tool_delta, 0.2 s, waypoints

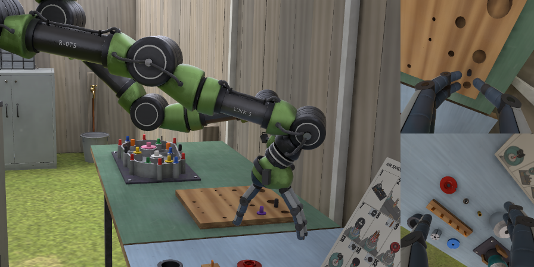R 161 434 1144, 0 100 -1, 90 0 -44, 126, tips 0 -75 146, 12 74 147, -12 74 147. L 240 467 1604, -8 100 -4, 86 9 50, 20, tips 0 19 145, 12 -18 147, -12 -18 147. Base. Camera 567, 1 20 98, 100 -3 0

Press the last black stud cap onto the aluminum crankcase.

R500500500501500499500 L492507524499500502499t500500500i500500500m500500500 B500500500
